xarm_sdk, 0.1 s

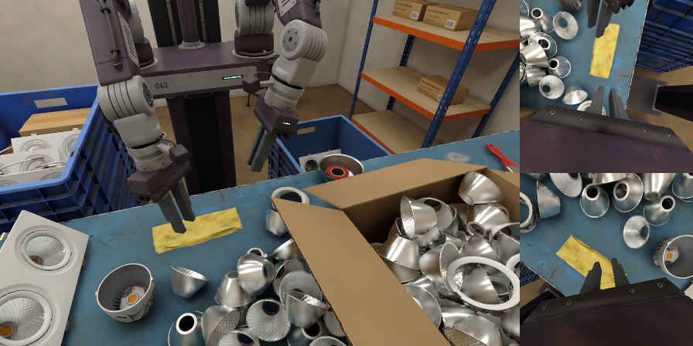R 555 -112 74, 16 15 -98, 79 -61 4, 24. L 490 63 139, 1 -37 -93, -100 -1 -1, 14. Camera 972 -69 512, -75 22 -63, 29 96 -1
right.set_servo_cartesian([555.2, -112.3, 74.0, 177.7, -12.5, 52.7])
right.set_gripper_position(189)
left.set_servo_cartesian([490.1, 62.6, 139.2, -179.5, -21.5, -89.4])
left.set_gripper_position(106)

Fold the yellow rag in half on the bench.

right.set_servo_cartesian([553.7, -92.7, 74.2, 177.3, -12.7, 43.3])
left.set_servo_cartesian([476.9, 83.9, 153.3, -179.9, -23.5, -89.8])
left.set_gripper_position(415)
